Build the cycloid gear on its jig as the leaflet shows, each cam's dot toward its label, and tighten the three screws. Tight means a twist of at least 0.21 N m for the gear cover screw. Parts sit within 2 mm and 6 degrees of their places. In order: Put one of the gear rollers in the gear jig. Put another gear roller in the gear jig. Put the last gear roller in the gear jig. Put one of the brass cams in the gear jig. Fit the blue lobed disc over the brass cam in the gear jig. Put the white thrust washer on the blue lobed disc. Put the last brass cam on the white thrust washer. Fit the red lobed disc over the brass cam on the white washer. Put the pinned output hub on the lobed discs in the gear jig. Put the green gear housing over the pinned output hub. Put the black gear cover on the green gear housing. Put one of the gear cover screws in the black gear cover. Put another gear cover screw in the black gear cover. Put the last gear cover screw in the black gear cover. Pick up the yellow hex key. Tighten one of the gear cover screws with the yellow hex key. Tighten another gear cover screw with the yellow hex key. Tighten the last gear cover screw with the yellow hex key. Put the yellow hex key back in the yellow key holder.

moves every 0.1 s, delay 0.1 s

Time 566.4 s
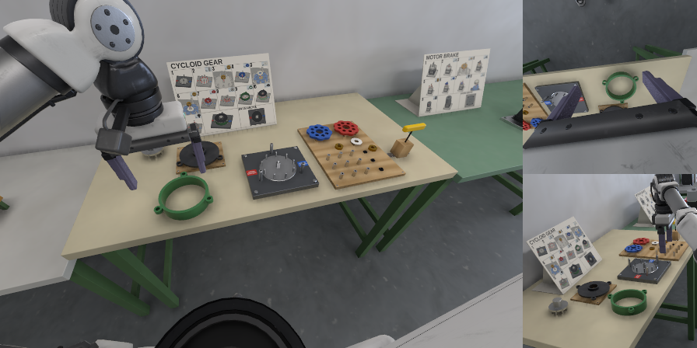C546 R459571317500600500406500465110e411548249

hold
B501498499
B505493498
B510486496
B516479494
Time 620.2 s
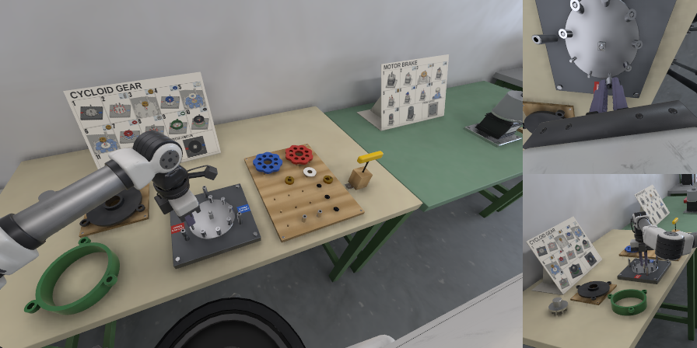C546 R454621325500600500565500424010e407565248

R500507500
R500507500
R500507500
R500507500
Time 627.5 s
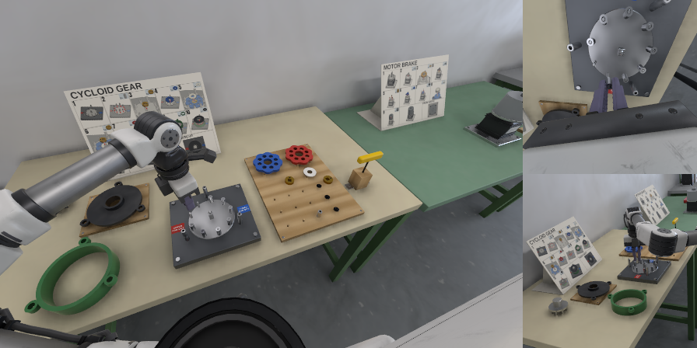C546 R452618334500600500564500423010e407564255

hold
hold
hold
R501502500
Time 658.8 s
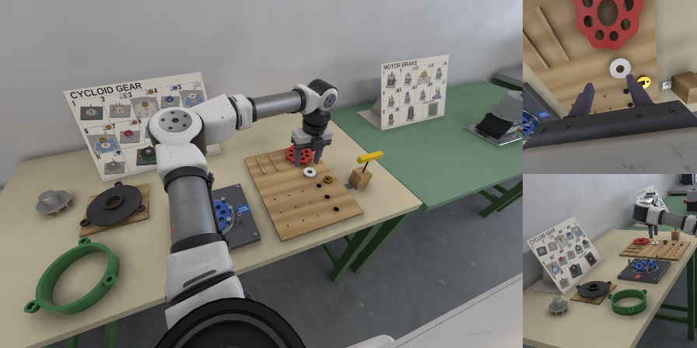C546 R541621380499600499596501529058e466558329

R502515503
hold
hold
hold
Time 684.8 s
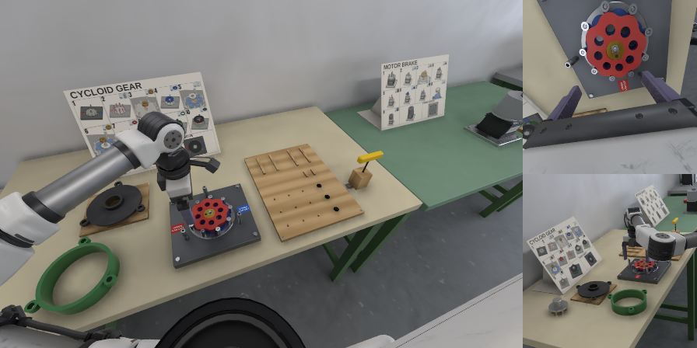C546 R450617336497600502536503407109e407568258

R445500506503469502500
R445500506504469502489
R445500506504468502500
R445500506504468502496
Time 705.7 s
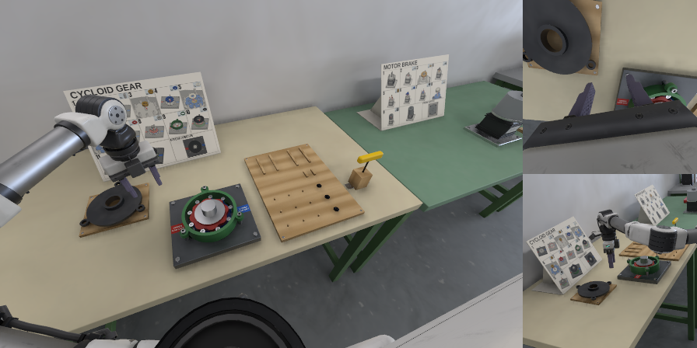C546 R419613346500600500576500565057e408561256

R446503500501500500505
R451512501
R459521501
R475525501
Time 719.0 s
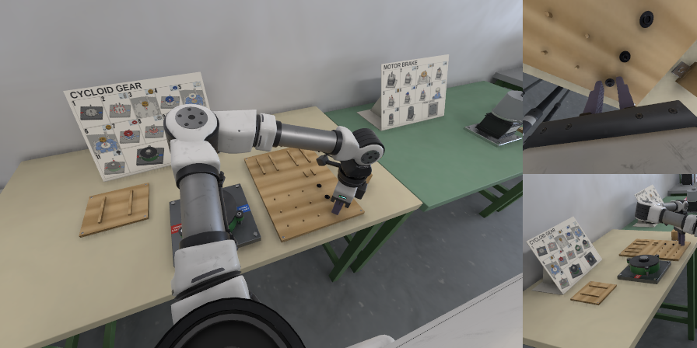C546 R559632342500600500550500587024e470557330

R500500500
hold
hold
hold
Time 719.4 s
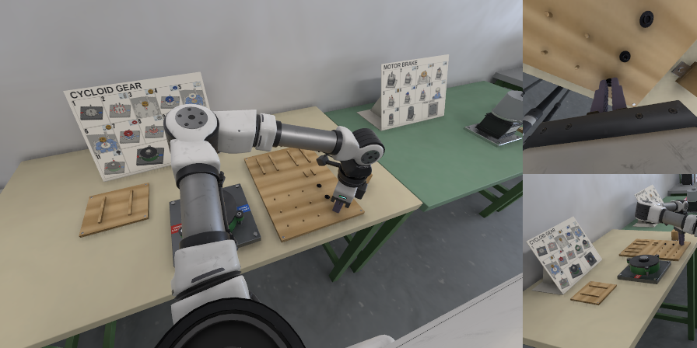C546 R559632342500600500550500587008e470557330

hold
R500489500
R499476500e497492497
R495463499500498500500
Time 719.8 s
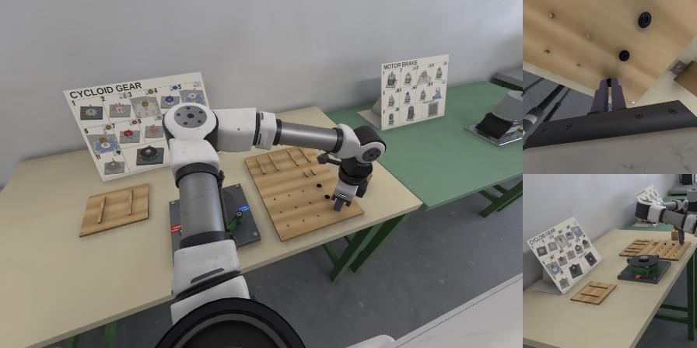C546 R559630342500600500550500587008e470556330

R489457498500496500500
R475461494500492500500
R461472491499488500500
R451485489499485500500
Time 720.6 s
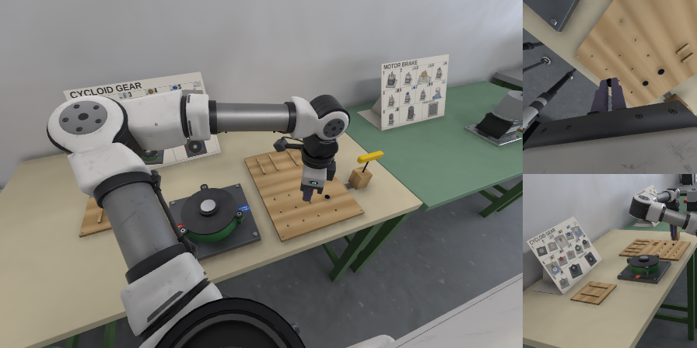C546 R529610335500600501519499598008e444545312

R446500488499483500500
R446500487500483501500
R446500487500483501500e465503449
R446500488499483500500e468507448
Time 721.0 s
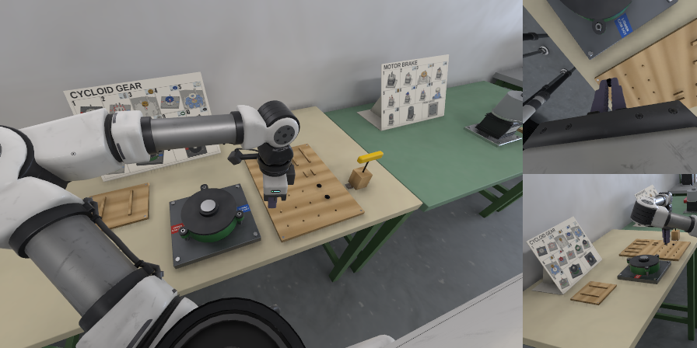C546 R509610331500600500497500600008e427544293

R447500488499483500500e473506446
R447500488500483501500e478505445
R447500488500483501500
R446500488500483500500
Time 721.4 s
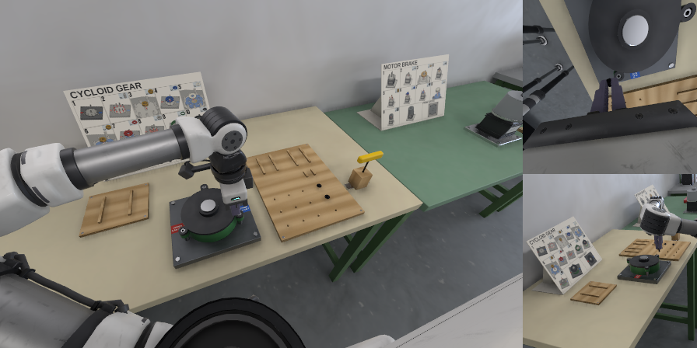C546 R483610325500600500469500595008e414547269

R446500488500483500500
R448500488500483501500
R452502489499484501500e498506460
R464507492499489501500e498508472
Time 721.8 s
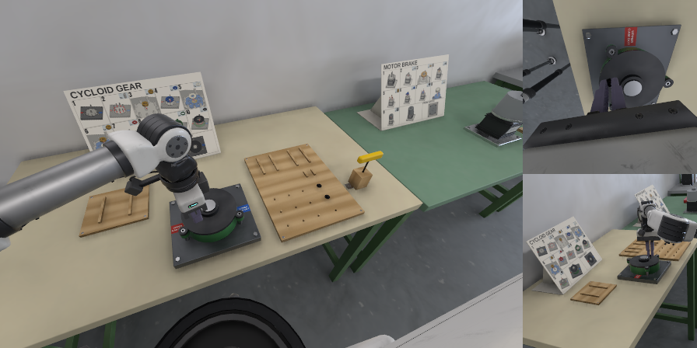C546 R460610320500600500446500584008e410549246

R478512495500494500500e498510483
R491509498500497500500
hold
hold
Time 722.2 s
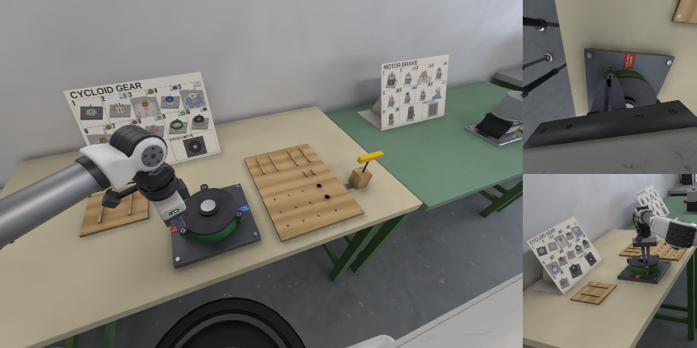C546 R452614318500600500439500579008e410553238

hold
R500504500
R500507500
R500508500
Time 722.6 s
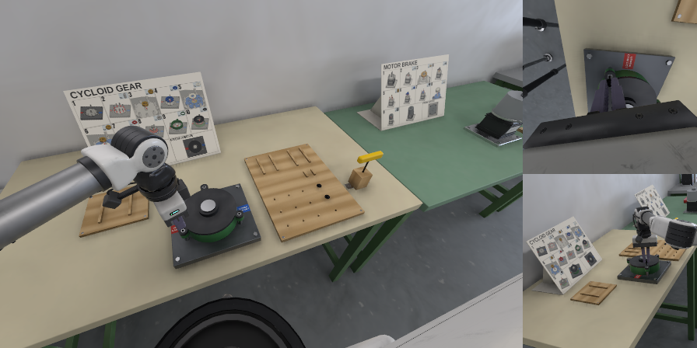C546 R452615318500600500439500579008e410553238

R499507500
hold
R500501500
hold
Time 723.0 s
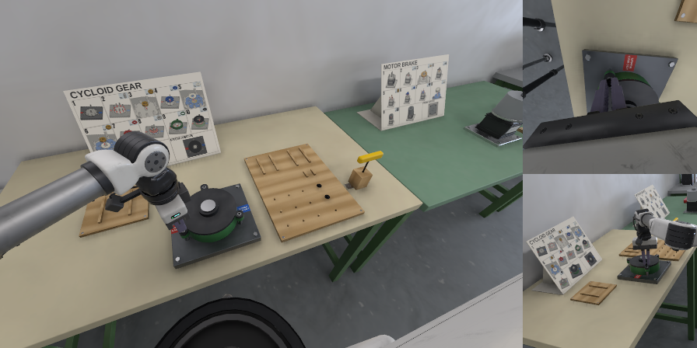C546 R452617318500600500439500579008e409554238

hold
R500502500
R500505500
R500506500
R500505500500504500500
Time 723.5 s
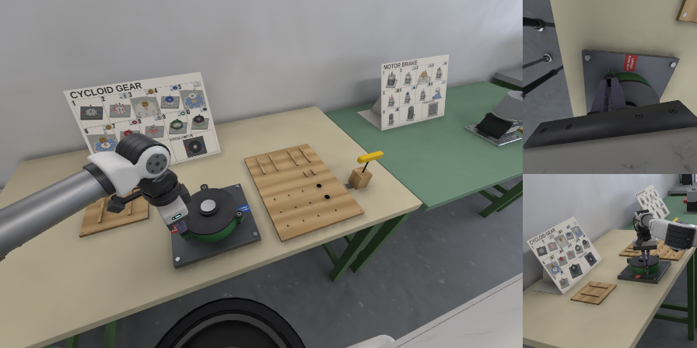C546 R452618318500600500439500579008e409555238

R500503500500523500500
R500501500500543500500
R500501500500553500500
R500501500500556500500
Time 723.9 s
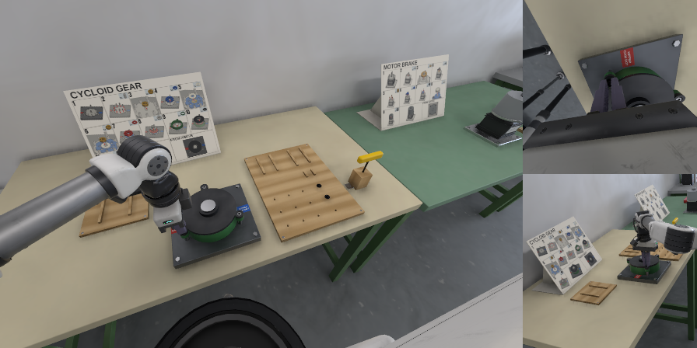C546 R452619318500600499476500597008e408557239

R500501501500556499500e496520503
R500501501500556499500
R500501501500556499500
R500501501501556500500
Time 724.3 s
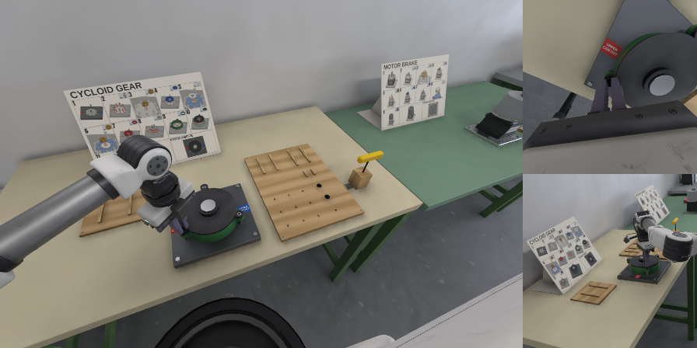C546 R452619318500600499554501584008e407564240

R500501501501556500500
R500501501500556499500
R500501501500556499500e498517502
R500501501500556500500
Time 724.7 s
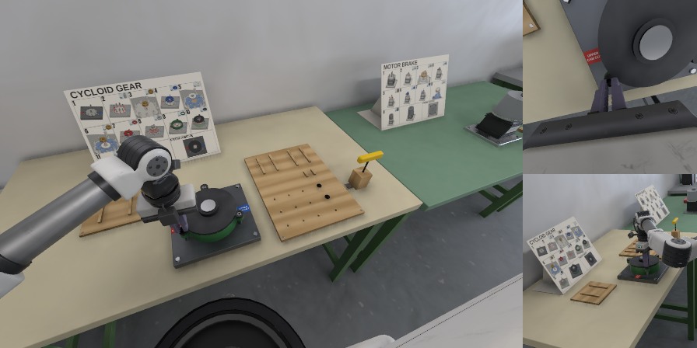C546 R452619318500600499598500518008e406570240

R500501501500556500500e499499498
R500501501500556499500e500494497
R500501501500556499500
R500501501500556499500
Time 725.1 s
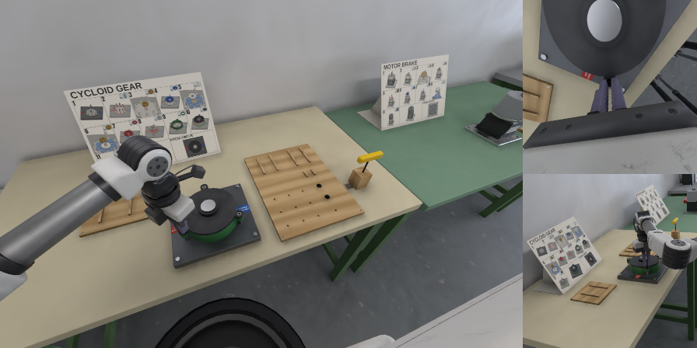C546 R452619318500600500580500441008e406571241

R500501501500556500500e500500501
R500501501500556500500e500493498
R500501501500556499500
R500501501500555499500
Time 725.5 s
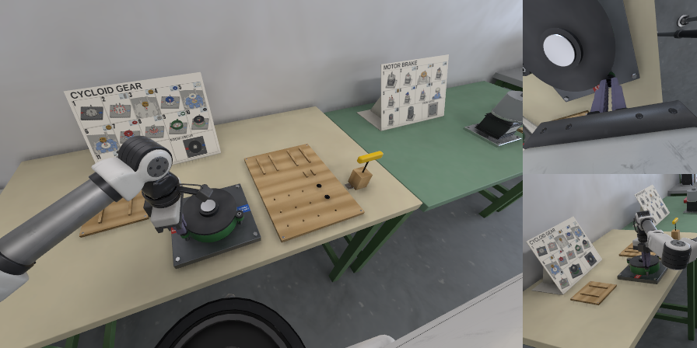C546 R452619318500600500511500401008e406572241

R500501501500555500500e499500498
R500501501500556500500e500492498
R500501501500556500500
R500501501500555499500
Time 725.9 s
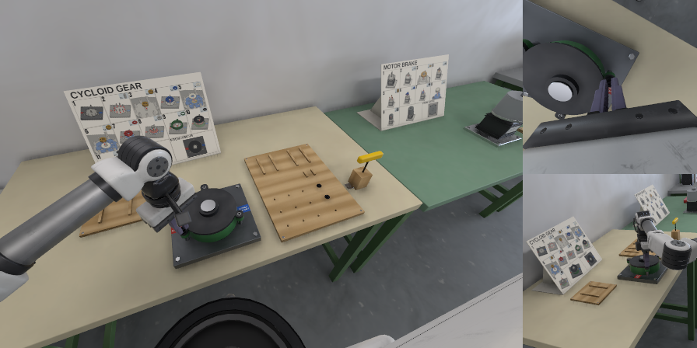C546 R452619318500600500435500424008e406572241

R500501501500555499500e499506499
R500501501500556500500e500493498
R500501501500556500500
R500501501500552500514
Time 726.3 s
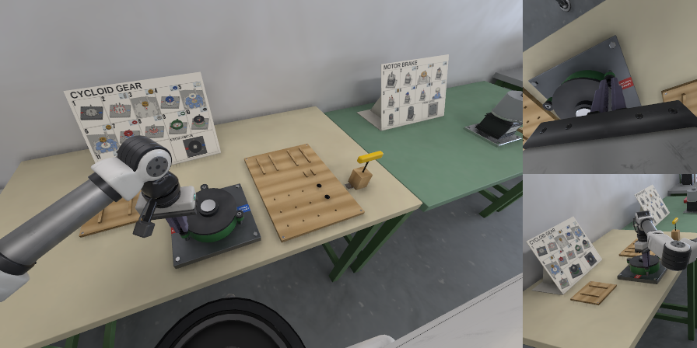C546 R452619318500600500400500495008e406572241

R500501501500533500500
hold
hold
hold
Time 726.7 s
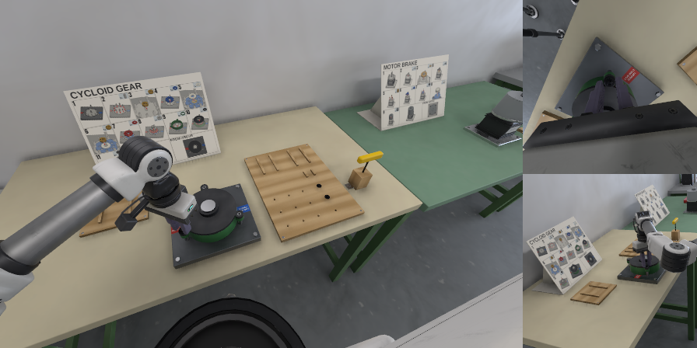C546 R452620318500600499406500534022e406574242

hold
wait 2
R502490500500498500500
R507482502500494500500
R521483508500479500500e501479519
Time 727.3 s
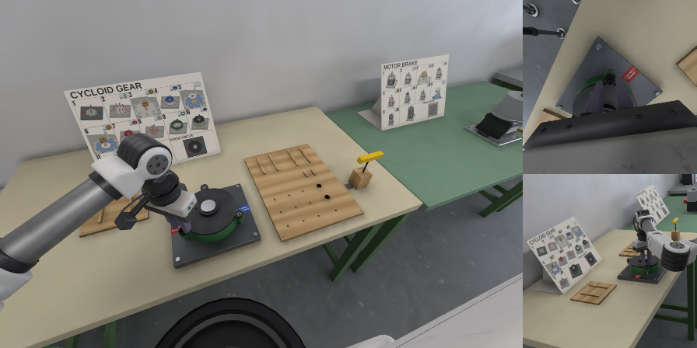C546 R453617318500600500405500531022e406573242

R537491514500463500500e503472533
R547496517500454500500
R550499517500451500504
R550500518500450500500
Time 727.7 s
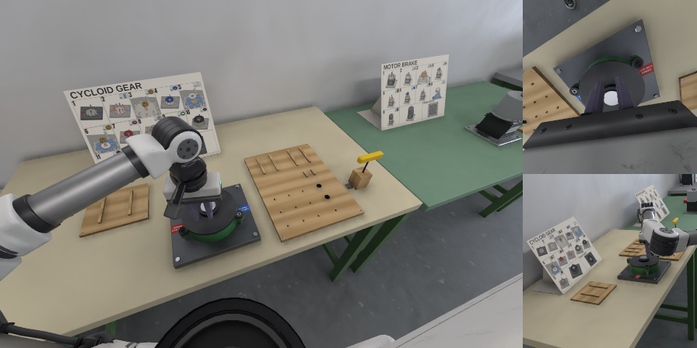C546 R468613324500600500402500478022e407563255

R550500518501450500500
R551500518501450500497
R551500518501450500500e525487552
R550500519500450500500e527493552
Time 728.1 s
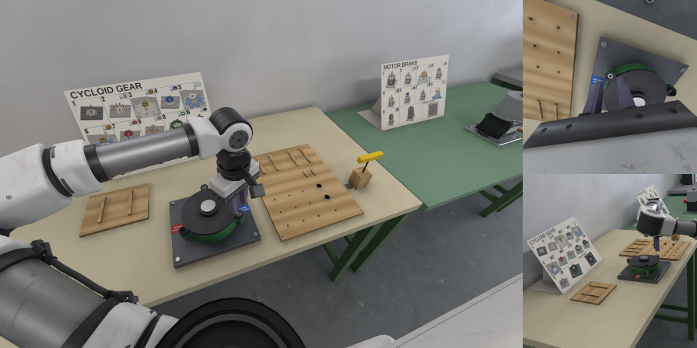C546 R490613331499600500442499418025e415550276

R550501519500450499500e529501551
R550500518501450500500e531502548
R551500518501451500500e534507547
R550500519501451500500e539499542
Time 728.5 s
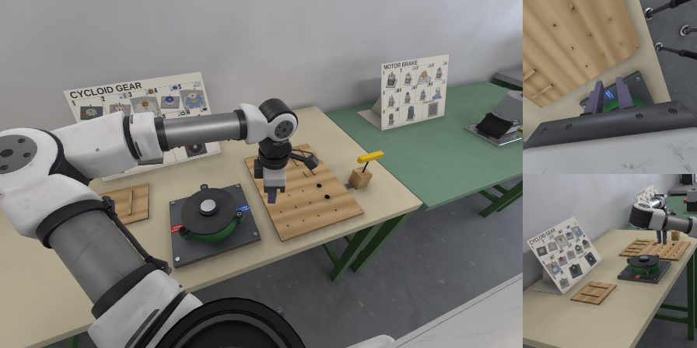C546 R511613339499600499512499401023e428549298

R550501518501450500500e539504539
R550500518501450500500e542501535
R550501518501450500504e545495530
R550502518501450500500e545500528
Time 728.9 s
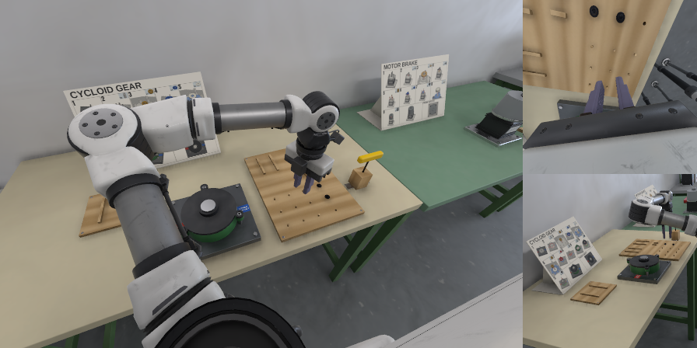C546 R533613347499600499575500434023e446550315

R548506517501452500500e543509526
R539520514501461500497e536513521
R528532511501472500500
R515532506501484499500
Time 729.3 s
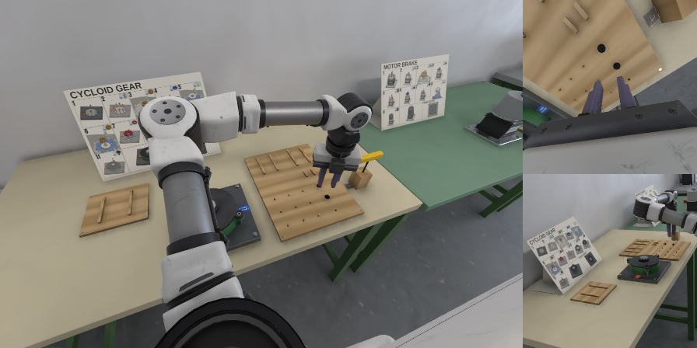C546 R551619353499600499600501490025e464552326

R505525502
R500514500
R500505500500500500500
hold
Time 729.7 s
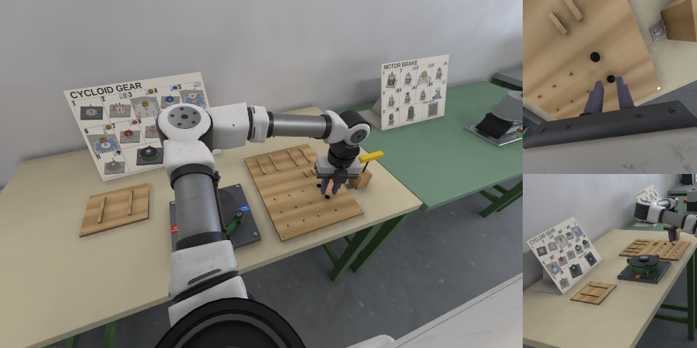C546 R554628354500600500600500500024e468556329

hold
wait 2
R501504499
R502508498
R501510498
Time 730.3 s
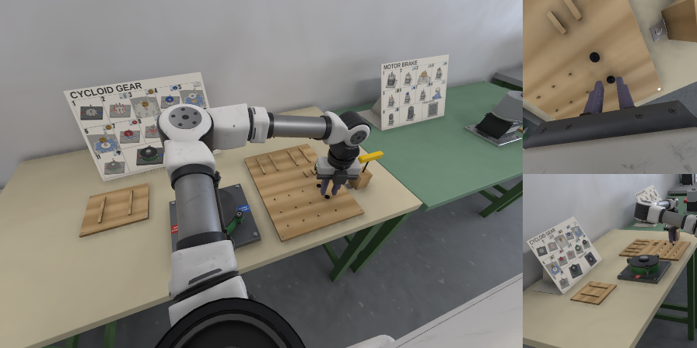C546 R554629354500600500600500500024e468557329

R500509499
R500505500
R501502500
hold
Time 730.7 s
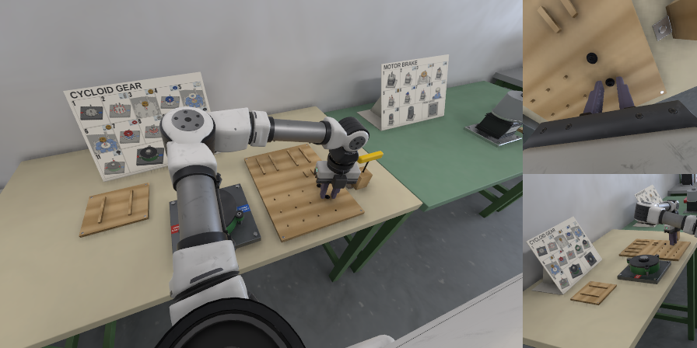C546 R555632354500600500600500500024e469558330

R500500500500500499476
hold
R500500500500500500500
R500500500
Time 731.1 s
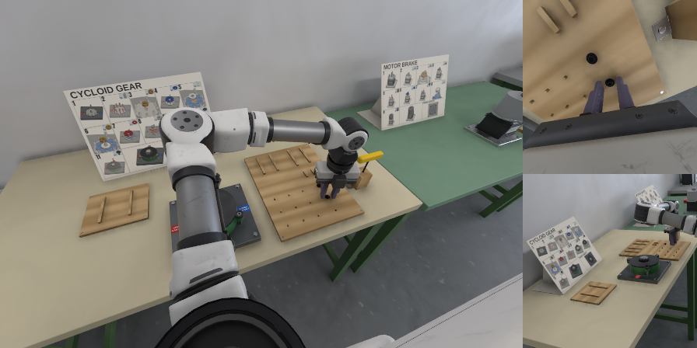C546 R555632354500600500600500500021e468559330

hold
hold
hold
hold
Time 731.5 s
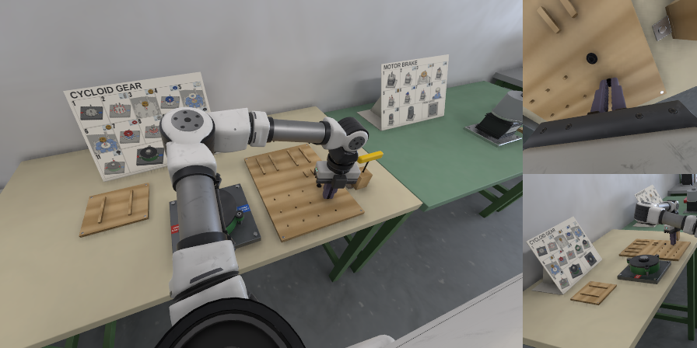C546 R555632354500600500600500500008e468559330

R500489500
R499476500500499500500
R496463500500497500500
R490457500500493500500
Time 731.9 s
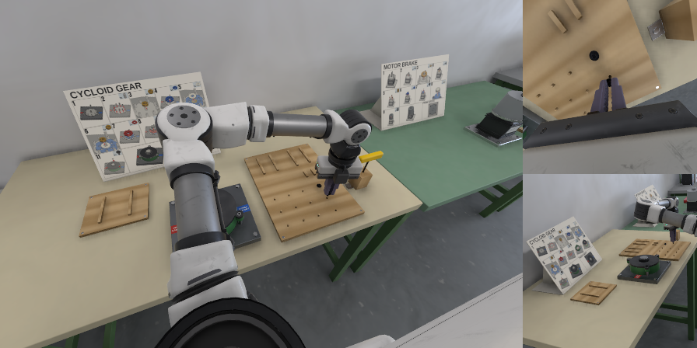C546 R554625354500600500600500501008e468556329

R476461500500484500500
R461471500500475500500e468494484
R451484500500468500500e459503481
R447494501499465500500
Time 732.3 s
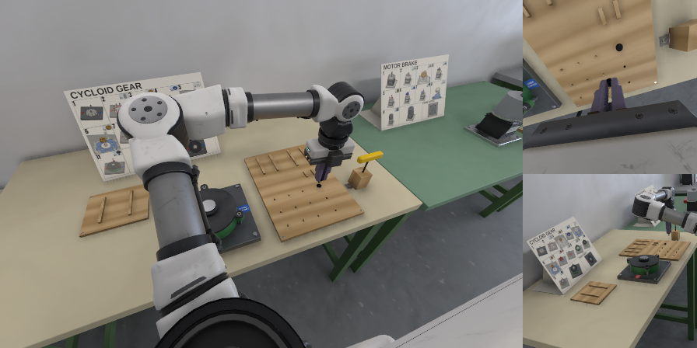C546 R542610354501600501596499528008e459549323

R445499500499464501500e460496472
R445500500499464501500e460507473
R445500500500464501500e461509471
R445501500500464500500
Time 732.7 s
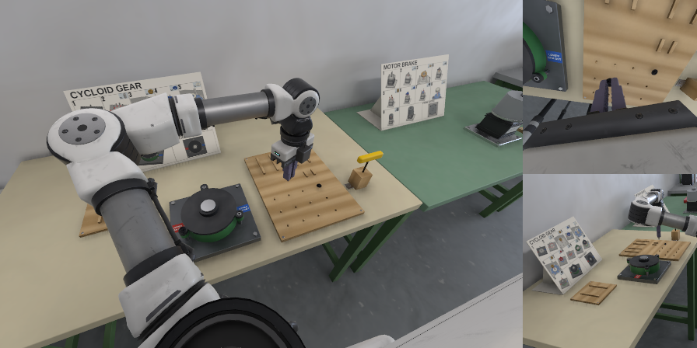C546 R519610354500600500568500573008e441550312

R445500500500464500500
R445500500500463501500
R446500500499463501500
R446500500500464500500
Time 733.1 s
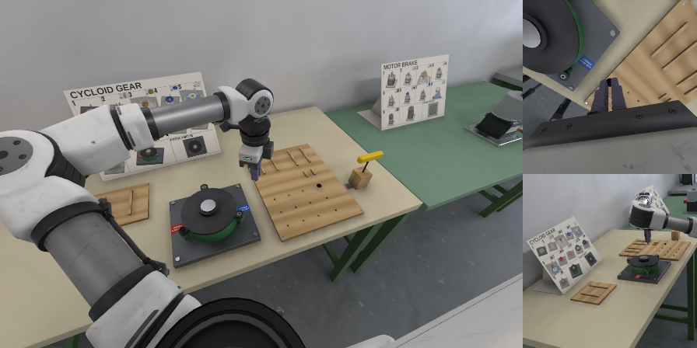C546 R495610354500600500520500598008e427549297

R445500501500464500500e481497466
R445500501500464501500e484498469
R447501501500465501500
R451502500500468500500
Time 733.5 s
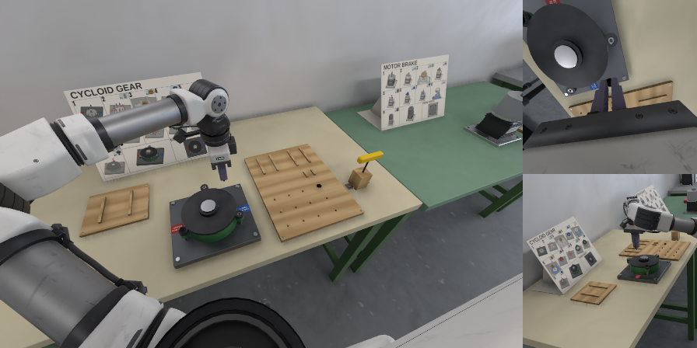C546 R472610354500600500467500594008e419547282

R464506500500476500500
R479511500500486500500
R491509500500494501500
R497504500
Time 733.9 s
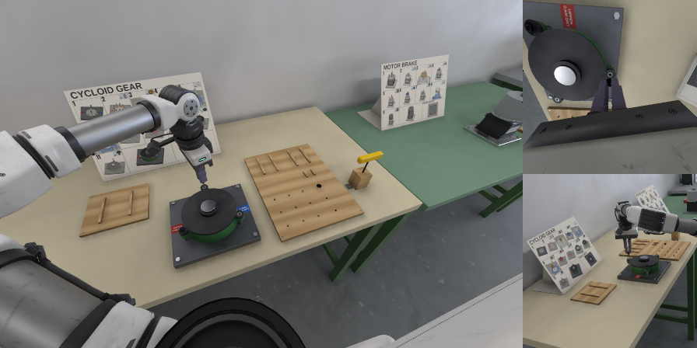C546 R458613354500600500440500580008e416547274

hold
hold
R501504501
R502509501
R502510500
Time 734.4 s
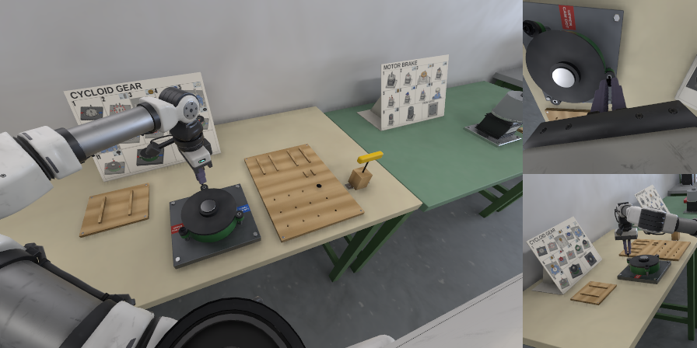C546 R458614354500600500440500580008e416547274

R501509500
hold
hold
hold
